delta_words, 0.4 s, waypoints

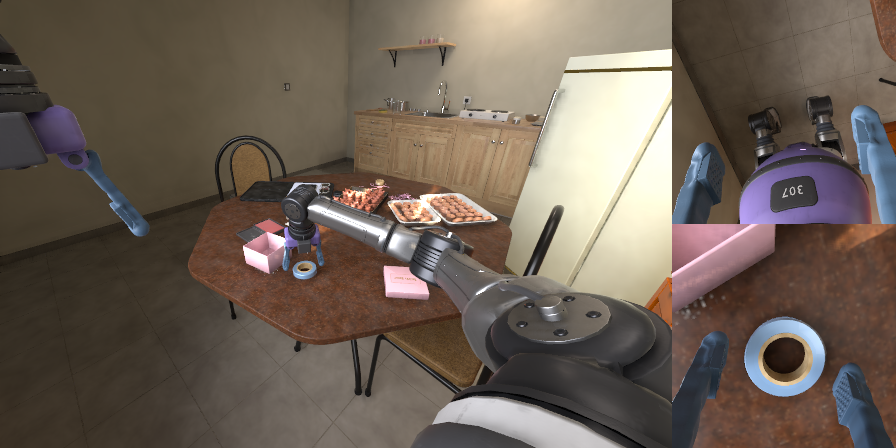R -92 453 610, -5 97 23, 97 0 22, 84. L -262 141 219, 0 100 0, 68 0 74, 100. Camera 493, 0 48 88, 100 0 0

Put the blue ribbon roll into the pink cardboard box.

R down 19 tipaway 0 close 1 L right 0
